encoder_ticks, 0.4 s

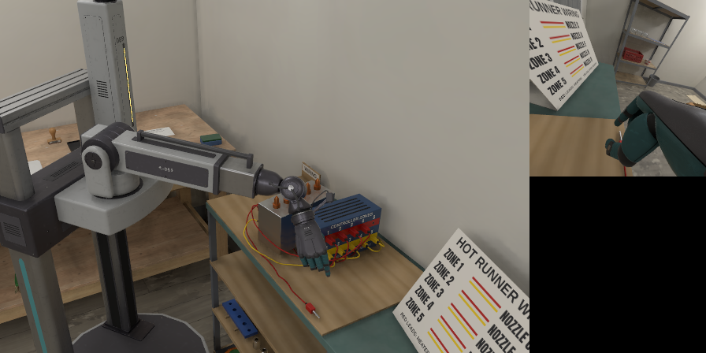R joints -7 86 81 -33 -58 86, 731 6 982, 31 16 -94, 47 -88 0, 11, tips 15 27 121, 15 69 123, 6 36 87, -9 31 78, -18 32 70. Torso joints 704. Base. Camera 1029 -1101 1884, -35 80 -48, 91 41 1
1971,3026,81,1671,1383,3031,11,15,27,121,15,69,123,6,36,87,-9,31,78,-18,32,70,704,0,0,2048

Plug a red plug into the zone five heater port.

1953,3012,101,1601,1269,3227,11,15,27,121,14,69,123,7,36,87,-8,31,77,-18,32,70,704,0,0,2048
